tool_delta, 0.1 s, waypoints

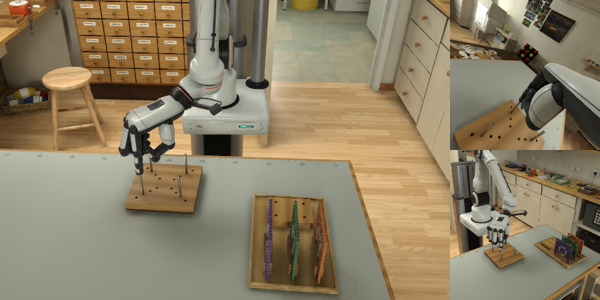R -212 666 899, -24 94 -23, -86 -32 -41, 0, tips 30 63 114, 24 68 177, 9 62 106, -14 57 94, -31 55 85. Base. Camera 772, 0 56 83, 100 -1 0

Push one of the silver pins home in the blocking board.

R500499503500500500500t500500500i500500500m500500500r500500500l500500500 B500500500
